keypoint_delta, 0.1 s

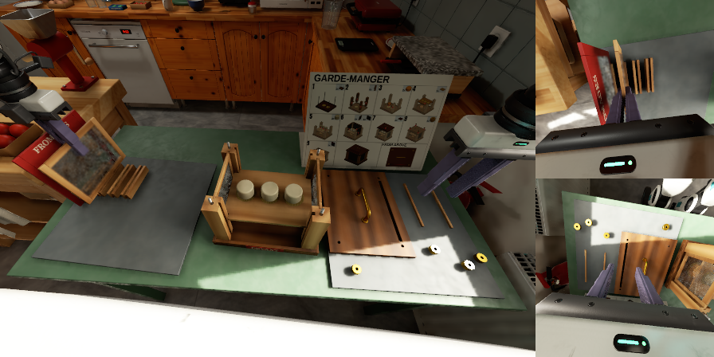R 362 347 236, 0 100 0, -100 -1 6, 50. L -522 390 397, 1 100 0, 99 -1 -11, 5. Base. Head 6 53. Camera 545, 0 80 61, 100 0 0

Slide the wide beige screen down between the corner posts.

R500500500 L500489500495500501505500499 E500500
